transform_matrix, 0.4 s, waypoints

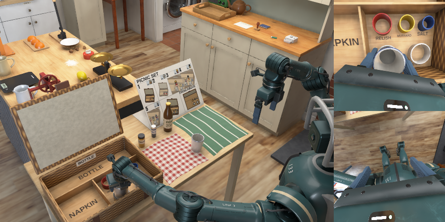R 288 14 432, 0 0 -100, 0 -100 0, 110. L 639 452 76, 34 -12 -93, -34 -94 0, 65. Base. Camera -91 905 1102, 57 -57 -60, -70 -72 1
right matrix: 1.000 0.000 0.000 0.288 0.000 -1.000 0.001 0.014 0.000 -0.001 -1.000 0.432; gripper: 0.110
left matrix: 0.879 -0.339 0.336 0.639 -0.318 -0.941 -0.119 0.452 0.356 -0.003 -0.934 0.076; gripper: 0.065
base: 0.000 0.000 0.000

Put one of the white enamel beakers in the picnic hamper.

right matrix: 1.000 0.000 0.000 0.288 0.000 -1.000 0.000 0.014 0.000 0.000 -1.000 0.432
left matrix: 0.878 -0.340 0.336 0.638 -0.318 -0.940 -0.120 0.452 0.356 -0.002 -0.934 0.056; gripper: 0.056
